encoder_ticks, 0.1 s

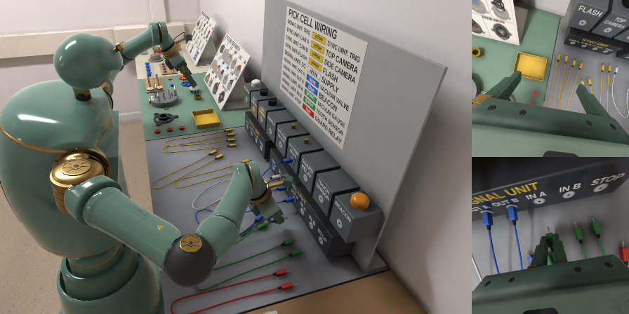R joints 96 55 -91 112 81 -82 83, 586 -254 50, 49 2 -87, 4 -100 0, 12. L joints 97 84 -50 126 128 -117 80, 455 382 254, 50 0 -87, 0 -100 0, 110. Torso joints 227. Camera 281 -844 742, 23 78 -58, 96 -29 0
3138,2679,1016,3320,2975,1120,2998,12,3147,3000,1477,3486,3508,719,2961,110,227

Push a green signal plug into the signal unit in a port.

3141,2619,1022,3240,2979,1115,3001,0,3147,3000,1477,3486,3508,720,2961,110,227
